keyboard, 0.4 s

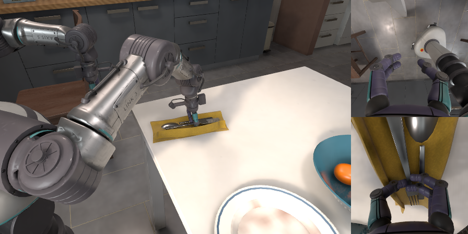R 52 458 603, 12 99 2, -20 1 98, 0, tips 0 -8 85, 8 6 86, -8 -1 83. L -239 353 598, 0 100 0, 22 0 -98, 26, tips 0 19 96, 8 -18 96, -8 -19 96. Camera 1220, -1 58 81, 100 2 0

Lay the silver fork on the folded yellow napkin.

R> f5 thumb 0 -9 5 index 0 13 8 middle 0 2 1
